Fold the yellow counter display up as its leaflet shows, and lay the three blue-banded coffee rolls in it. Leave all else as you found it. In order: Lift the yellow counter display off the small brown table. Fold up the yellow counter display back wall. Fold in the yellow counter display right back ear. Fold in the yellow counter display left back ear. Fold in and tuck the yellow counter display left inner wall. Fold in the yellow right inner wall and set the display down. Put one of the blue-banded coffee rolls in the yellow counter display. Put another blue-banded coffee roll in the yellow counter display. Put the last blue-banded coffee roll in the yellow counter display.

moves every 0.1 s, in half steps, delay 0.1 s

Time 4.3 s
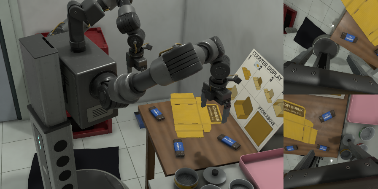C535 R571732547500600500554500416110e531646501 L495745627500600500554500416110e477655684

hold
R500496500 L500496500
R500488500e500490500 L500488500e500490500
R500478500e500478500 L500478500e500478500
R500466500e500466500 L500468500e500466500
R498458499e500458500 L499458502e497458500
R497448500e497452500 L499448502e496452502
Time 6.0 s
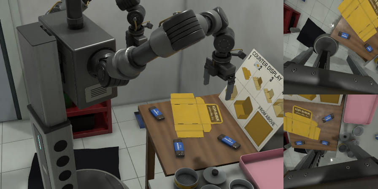C535 R571704547500600500554500416110e530619502 L495717627500600500554500416110e476628684

R500458500e500458500 L500456500e500458500
R500458500e500458500 L500456500e500458500
R500460500e500458500 L499460502e500458500
R500458500e500458500 L499460502e500458500
R500458500e500458500 L500460500e502460501
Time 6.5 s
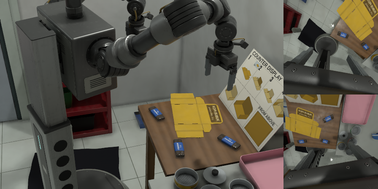C535 R572694547500600500554500416110e530608502 L495706627500600500554500416110e476617684

R499458502e501458498 L500458500e503460500
R497460500e501458498 L498460499e503458500
R498464499e504460498 L498464499e503460500
R500472500e504468498 L500472500e506468499
R500484500e503482500 L500484500e503482500
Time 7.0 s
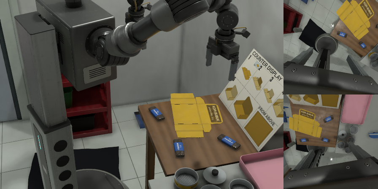C535 R571683547500600500554500416110e530597501 L495696627500600500554500416110e477606684

hold
hold
hold
hold
hold
B500500496
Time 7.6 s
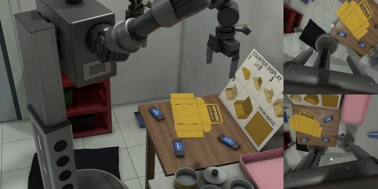C535 R571681547500600500554500416110e530595501 L495694627500600500554500416110e477604684

B500500488
R500500500 B500500478
R500500497 B500500468
B500500460
R498500496 B500500452
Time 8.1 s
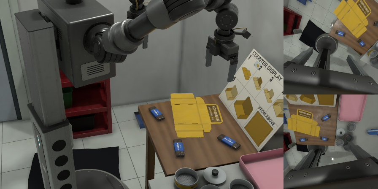C535 R569681539500600500549500413110e525595495 L497694623500600500549500413110e482604680

B500500443
R498500499 B500500436
L500500497 B500500431
R498498496 B500500427
B500500421
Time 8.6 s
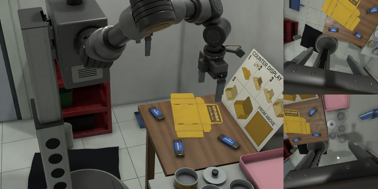C535 R555681509500600500530500405110e503595476 L502694607500600500530500405110e500604666

B500500419
B500500416
B500500415
B500500417
B500500418
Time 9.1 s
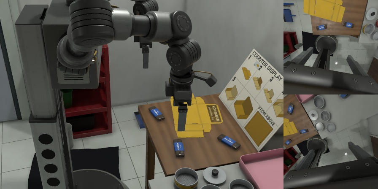C535 R524681474500600500500500400110e465595458 L503694583500600500500500400110e519604640

B500500421
B500500424
B500500428
B500500434
R500500503 B500500440
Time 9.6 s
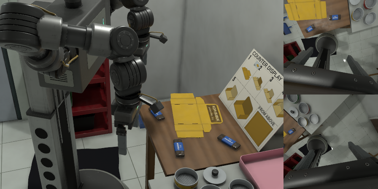C535 R487681451500600500472500404110e426595452 L498694561500600500472500404110e529604612

B500500448
B500500456
R503498502 B500500464
B500500473
L503500502 B500500483
